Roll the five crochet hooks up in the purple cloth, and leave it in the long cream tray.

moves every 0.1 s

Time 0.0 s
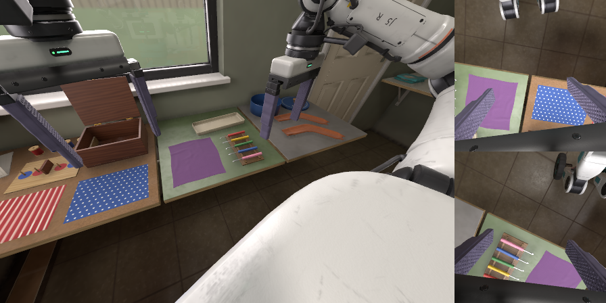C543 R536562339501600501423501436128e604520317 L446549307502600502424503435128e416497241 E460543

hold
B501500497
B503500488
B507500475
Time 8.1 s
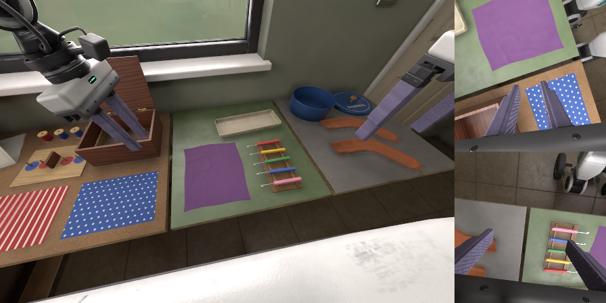C552 R587559306501600501402501483128e635517253 L443574312519598505504504400036e382508255 E490552

L489506498499491499497
L491504498499493499500
L492503499500494500500
L495503500500496500500
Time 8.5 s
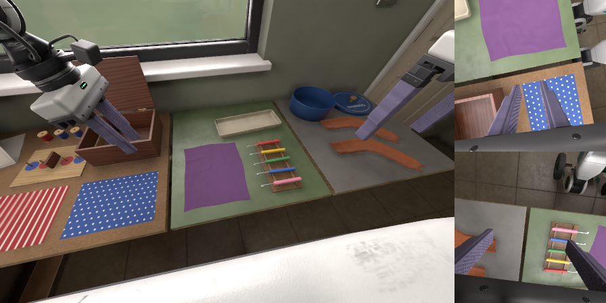C552 R587559306501600501402501483128e635517252 L439577311520598506516503401033e379510251 E490552

L497502500500498500500
hold
L500500500500499500503
hold
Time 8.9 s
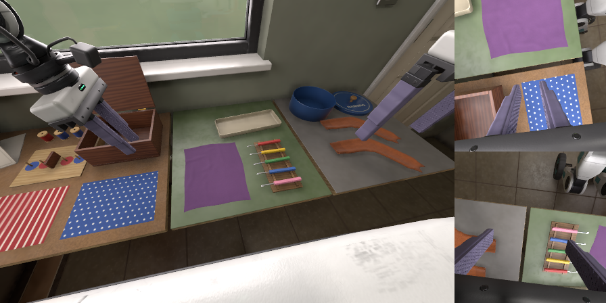C552 R587559306501600501402501483128e634517252 L438577311520598506518503402033e379510251 E490552

hold
hold
L500500500500501500503
L500500500500501500496
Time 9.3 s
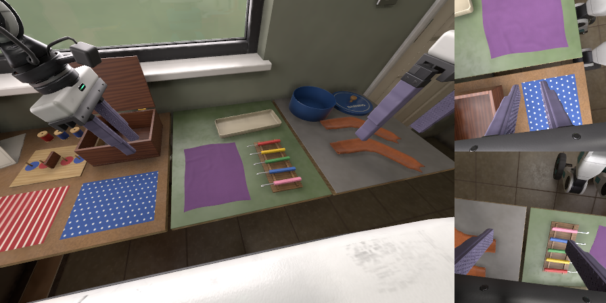C552 R587559306501600501402501483128e634517252 L438577311520598507518503402036e379510251 E490552

hold
hold
L500500500500500500506
R500501500500502500500
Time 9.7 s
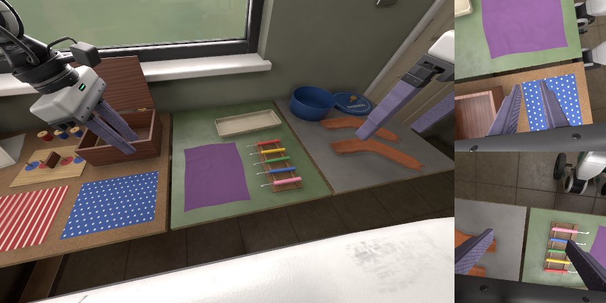C552 R587559306501600501402501483128e634517252 L438577311520598506518503402032e379510251 E490552

R501503500500504501500
R502506500500507501500
R502509499499510501500e502505497
R502511499499512501500e502506496
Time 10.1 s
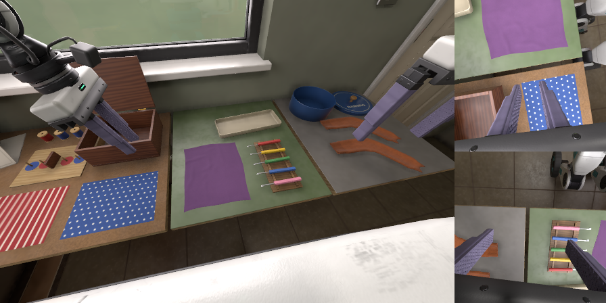C552 R587562306500600500400500493128e635520252 L438577311520598506518503402032e379510251 E490552

R501512500500514502500e502510497
R500515500499517502500e503513498
R498517500498518503500e502515500
R496519500498519503500e502517500
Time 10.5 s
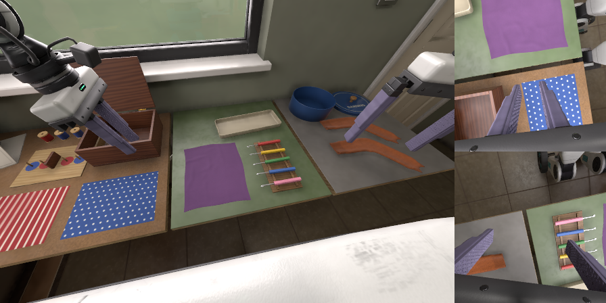C552 R587568306496600499402496518128e636526251 L438577311520598506518503402032e378510251 E490552

R493520501498520503500e501517502
R490521501497521502500e500518504
R487522501497521502500e499519506
R484522502497520502500e498526511
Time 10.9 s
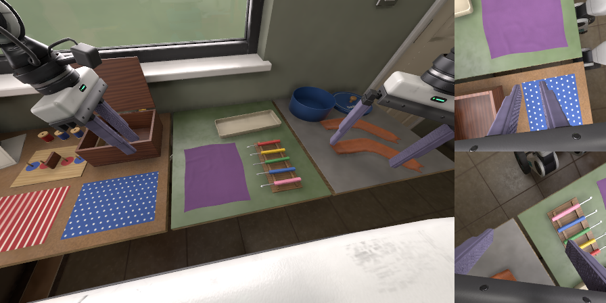C552 R583578307492600497413494549128e636534253 L438577311520598506518503402032e378510251 E490552

R481522502497520502500e497520512
R478520503497519502500e496512513
R476518502496519501500e495512515
R474517502497518500500e493511518
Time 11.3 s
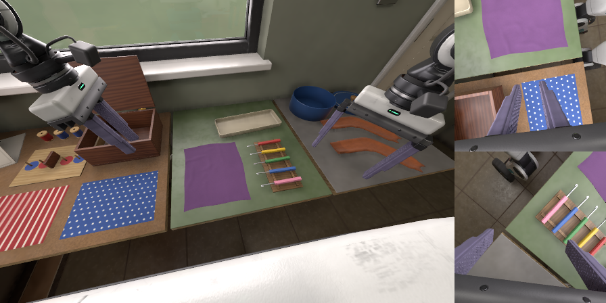C552 R574586309488599494432496573128e634541259 L438577311520598506518503402032e379510251 E490552

R474516502498517499500e492508518
R475514501498516498500e492506518
R476512501498514498500e491503519
R478511501499513498500e490501519
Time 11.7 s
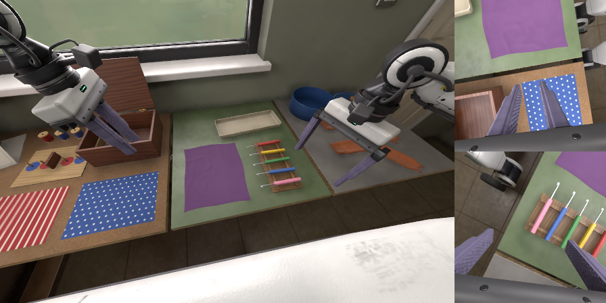C552 R563594310490599494452501588128e630545268 L438578311520598506518503402032e378510251 E490552

R480509500500513497500e492499517
R483508500501512496500e491497517
R486507500501510496500e492495515
R488506500501509497500e492494513
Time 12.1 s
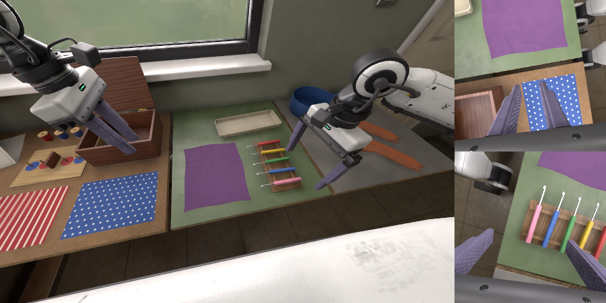C552 R556597310495600496469503595128e626544276 L438577311520598507518503402032e379510251 E490552

R490504500501509497500e493495512
R492503500501507497500e495494510
R494503500502505497500e495495508
R496502500502504498500e497496505
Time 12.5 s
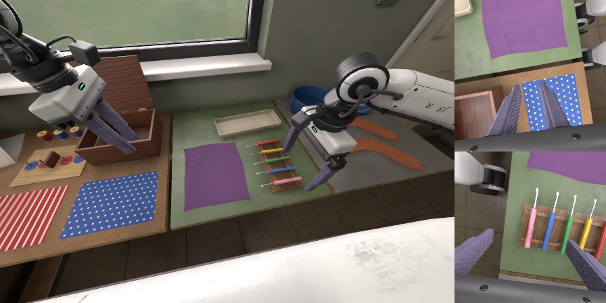C552 R552598310500600498480502598128e623541281 L438576311520598506518503402032e379510251 E490552

R498502500501503499500e498497503
R499501500500502499500
hold
hold
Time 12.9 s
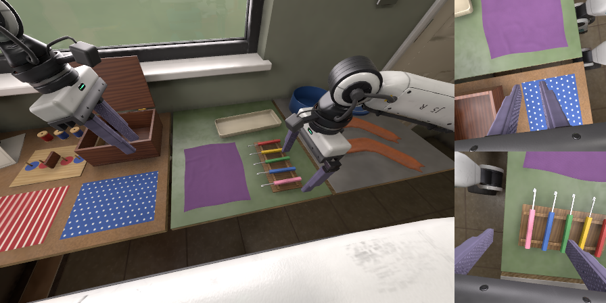C552 R552599310501600499483501599128e622540282 L438577311520598506518503402032e379510251 E490552

hold
R500502500500500500490
R500504500500500500467
R500507499
R500510499500500501460
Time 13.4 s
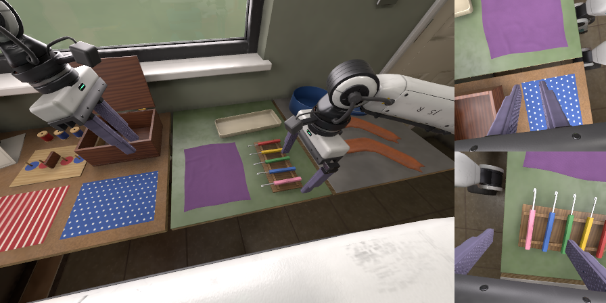C552 R552601310501600499483501599122e622541282 L438577311520598506518503402032e379510251 E490552

R500512500500500501460
R501514500500500500460
R501515500500500500461
R500515500500500500471
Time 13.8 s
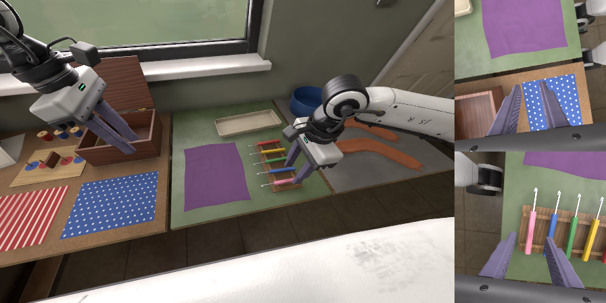C552 R552607310501600499483501599043e623543281 L438577311520598506518503402032e379510251 E490552

R500514500
R499512500
R500511500
R500511500
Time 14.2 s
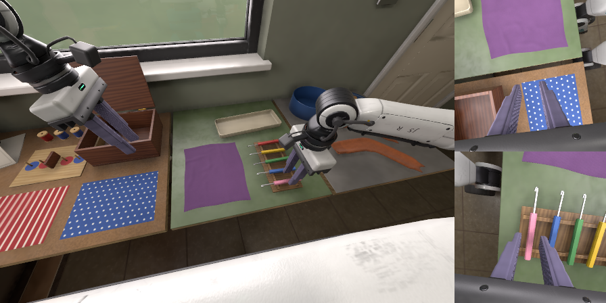C552 R552613310501600499483501599032e622545281 L438577311520598506518503402032e379510251 E490552

R500510500
R500509500500500500503
R500508500
R500505500
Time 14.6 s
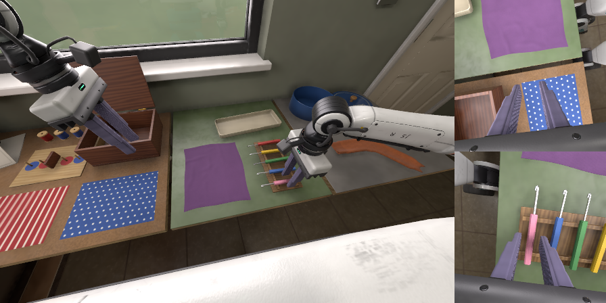C552 R552617310501600499483502599032e622546281 L438577311520598506518503402032e379510251 E490552

R500502500
R500501500500500500495
hold
R500500500500500500489
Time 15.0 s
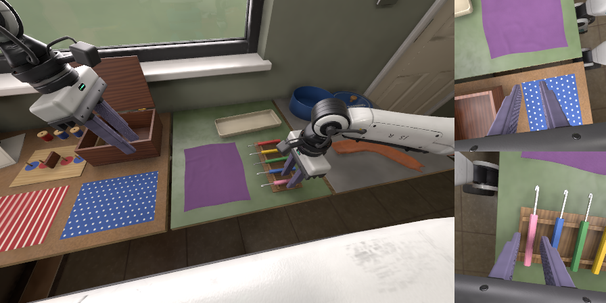C552 R552618310501600499483502599035e622546281 L438577311520598506518503402032e379510251 E490552

hold
hold
hold
R500500501500500500490
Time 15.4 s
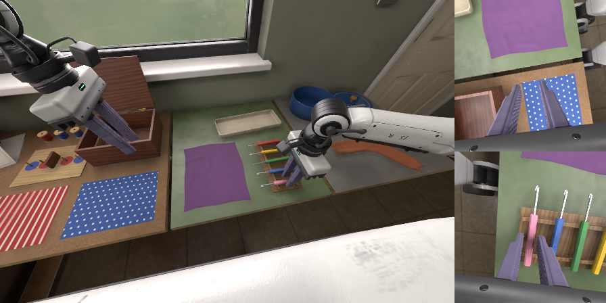C552 R552618310501600499483502599024e622546281 L438577311520598506518503402032e379510251 E490552

hold
R500499500
R500499500500500500495
R500500500
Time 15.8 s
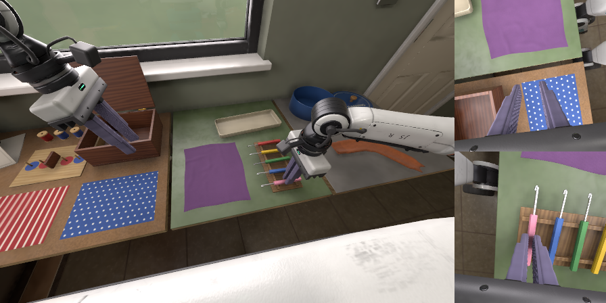C552 R552618310501600498483502599008e622546281 L438577311520598506518503402032e379510251 E490552

hold
hold
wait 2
R500499499501500500518
R501499499
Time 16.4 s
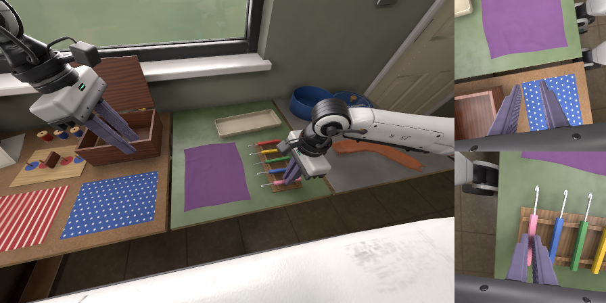C552 R552617310501600499483501599008e622546280 L438577311520598506518503402032e379510251 E490552

hold
hold
R500503500
R500505500
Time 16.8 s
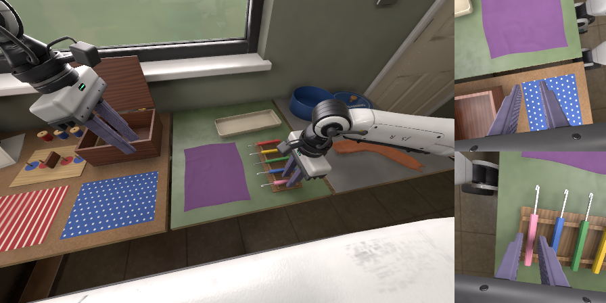C552 R552618310501600499483501599026e623546280 L438577311520598506518503402032e379510251 E490552

R500506500
R500505500
R499503500
hold
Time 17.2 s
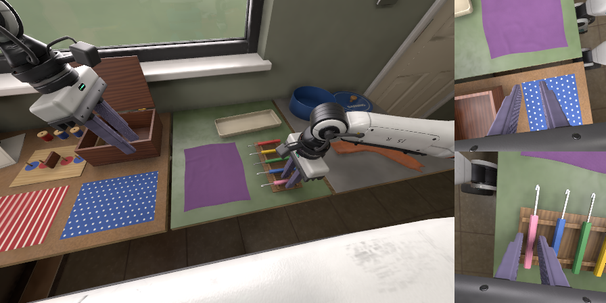C552 R552620310501600499483501599026e622547280 L438577311520598506518503402032e379510251 E490552

hold
R500500500500500500491
hold
hold
hold
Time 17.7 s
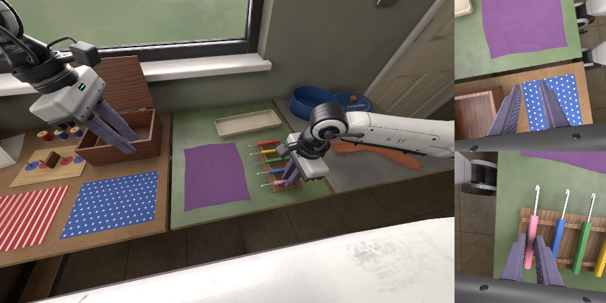C552 R552620310501600499483501599017e622547280 L438577311520598506518503402032e379510251 E490552

R500500500500500500492
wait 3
R500500500500500500496
hold
hold
R500494500
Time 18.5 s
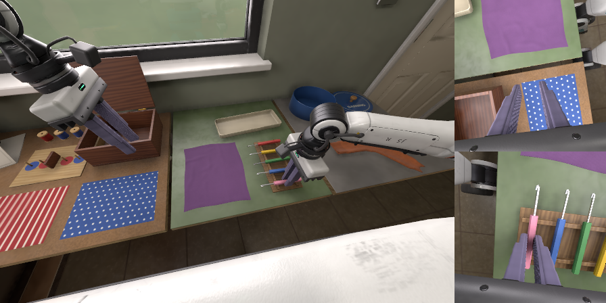C552 R552620310501600499483501599012e622547280 L438577311520598506518503402032e379510251 E490552

R499488500
R498485501
R496484501
R491488502
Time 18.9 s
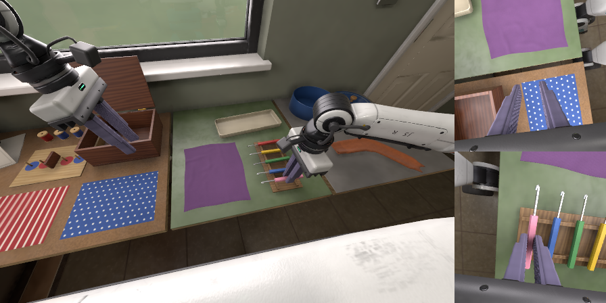C552 R551614310501600499483501599012e622546281 L438577311520598506518503402032e379510251 E490552

R485492505
R476494509e480500522
R468495512e472501528
R463496515e468503529
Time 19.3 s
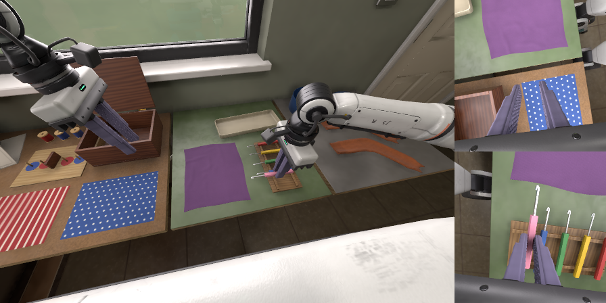C552 R540611314501600499483501599012e613546291 L438577311520598506518503402032e378510251 E490552

R462497516
R462497515
R463498514
R463499514
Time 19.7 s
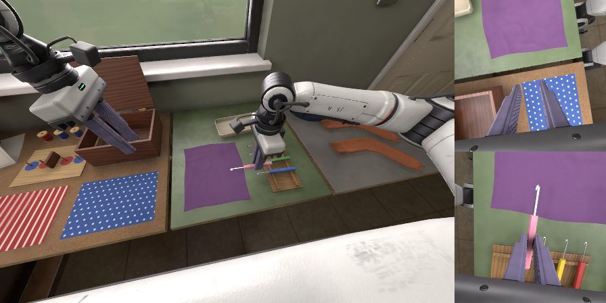C552 R524610320501600499483501599012e597547302 L438577311520598506518503402032e379510251 E490552

R462501515
R460504516
R460506516
R462508515
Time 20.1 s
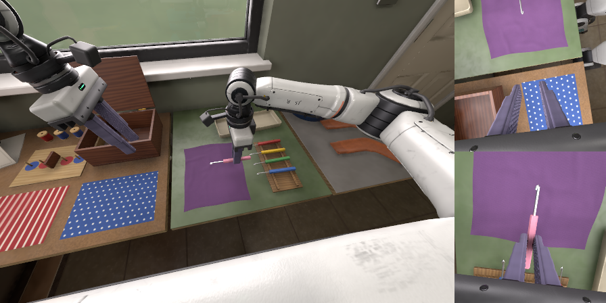C552 R508611326501600499483502599012e579549309 L438577311520598506518503402032e379510251 E490552

R466510513
R473510510
R481510507
R490512504
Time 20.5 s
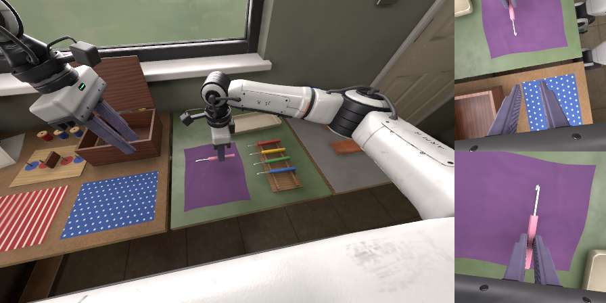C552 R494615331501600499483501599012e567550310 L438577311520598506518503402032e379510251 E490552

R495514502
R498513501
R499510501
hold
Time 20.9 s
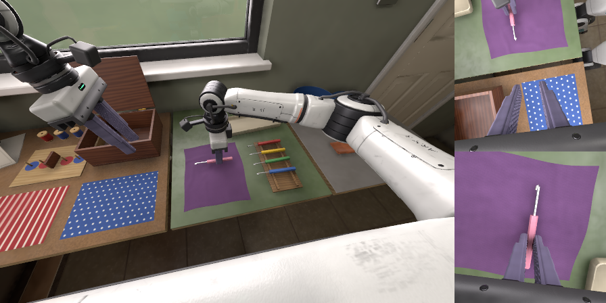C552 R492621333501600499483501599012e565553310 L438577311520598506518503402032e379510251 E490552

hold
R500500499
hold
hold
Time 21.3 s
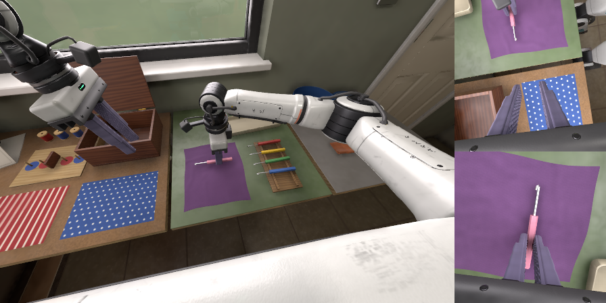C552 R492621332501600499483501599012e565553310 L438577311520598506518503402032e379510251 E490552

R500501501
hold
R500502500
R500503500
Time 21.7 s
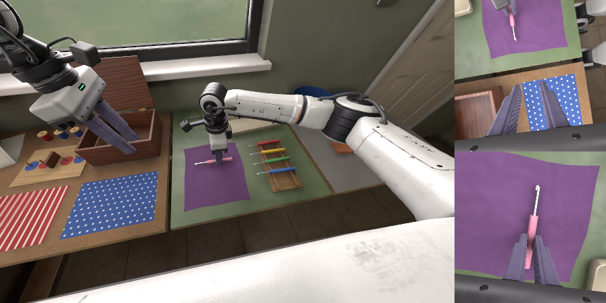C552 R492622333501600499483501599012e565553310 L438577311520598506518503402032e379510251 E490552

R500503500
R500503500499500500500
R500504500
R500504500
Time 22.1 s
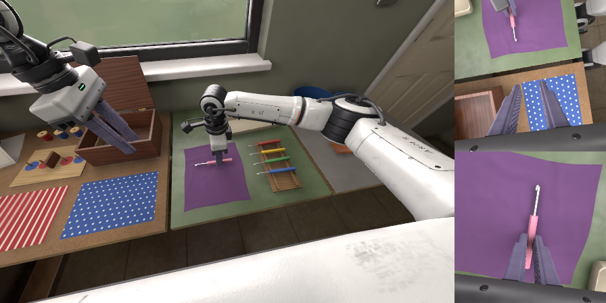C552 R492623333501600498483502599012e565554310 L438577311520598506518503402032e379510251 E490552

R500504500
R500500500
hold
hold
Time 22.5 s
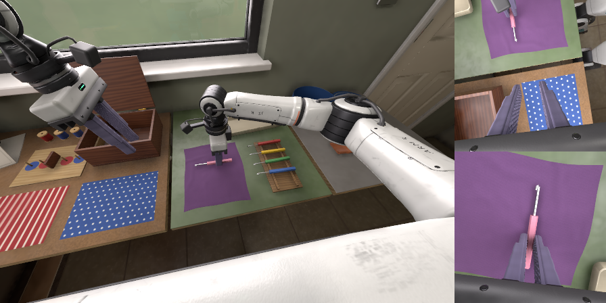C552 R492623332501600498483502599012e565554310 L438577311520598506518503402032e379510251 E490552

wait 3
R500500500500500500514
R500500500501500500508
hold
hold
